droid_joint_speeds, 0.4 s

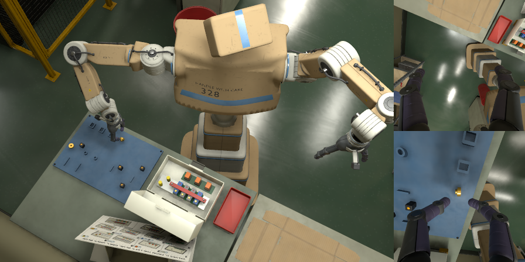R joints 83 99 -121 128 -57 -21 -54, 143 -473 71, 0 0 -100, -97 24 0, 33, tips 0 -25 146, 0 24 146. L joints 155 3 142 69 85 76 -42, 378 373 517, 0 0 -100, 0 -100 0, 126, tips 0 75 146, 0 -74 147. Torso joints 651. Base. Camera 882 -37 1718, -43 -5 -90, -8 100 -1

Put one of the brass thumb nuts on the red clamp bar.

[0.01, 0.05, 0.05, -0.11, -0.02, 0.09, -0.12, 0.73, 0.000, 0.000, 0.000, 0.000, 0.000, 0.000, 0.00, 0.00, 0.00, 0.00, 0.00, 0.00, 0.00, 0.00, 0.000, 0.000, 0.000, 0.000, 0.000, 0.000, 0.000, 0.000, 0.000, 0.000]
